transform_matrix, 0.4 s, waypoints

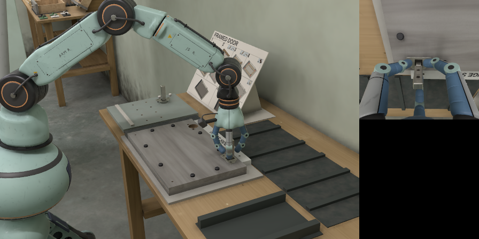R 510 -295 47, 0 -1 -100, 49 87 -1, 33, tips 0 -25 146, 20 7 144, -23 15 146. Base. Camera -71 -1340 699, 34 84 -41, 92 -40 -5
matrix: -0.870 0.492 -0.004 0.510 0.492 0.870 -0.006 -0.295 0.001 -0.008 -1.000 0.047; gripper: 0.033; thumb: 0.000 -0.025 0.146; index: 0.020 0.007 0.144; middle: -0.023 0.015 0.146
base: 0.000 0.000 0.000

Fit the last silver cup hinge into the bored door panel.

matrix: -0.871 0.492 -0.004 0.510 0.492 0.870 -0.006 -0.295 0.001 -0.008 -1.000 0.049; gripper: 0.036; thumb: 0.000 -0.027 0.147; index: 0.023 0.013 0.147; middle: -0.022 0.013 0.146
